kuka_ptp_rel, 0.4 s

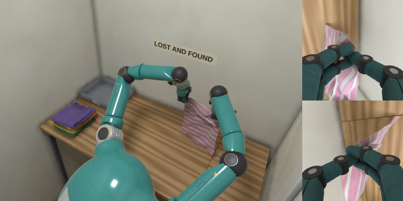R joints 150 39 -81 68 99 -82 -139, 616 59 1096, 45 20 -87, -80 -35 -49, 0, tips 0 -1 141, 12 -1 142, -12 7 146. L joints 159 75 -88 102 -83 102 80, 538 233 1116, 45 21 -87, 79 36 50, 0, tips 0 4 142, 12 -6 144, -12 -6 144. Torso joints 330. Base. Camera -150 -510 1885, 41 66 -63, 86 -51 4

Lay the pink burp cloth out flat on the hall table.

; hold
